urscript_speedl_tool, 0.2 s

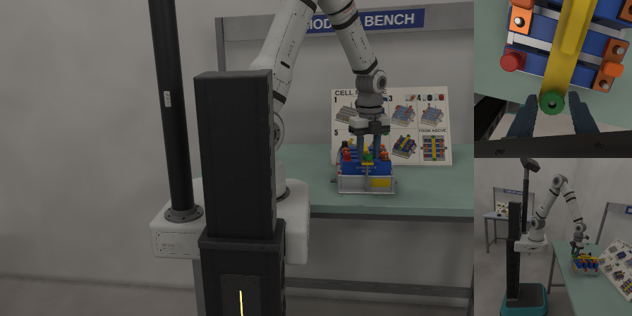R 377 406 1204, 0 100 0, 99 0 17, 38. Base. Camera 532, -2 31 95, 100 6 0

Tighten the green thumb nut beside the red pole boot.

speedl(in_tool([-0.001, 0.002, 0.000, 0.01, 0.02, -2.17]), a=5)
rq_move(166)
set_base([0.000, 0.000, 0.00])
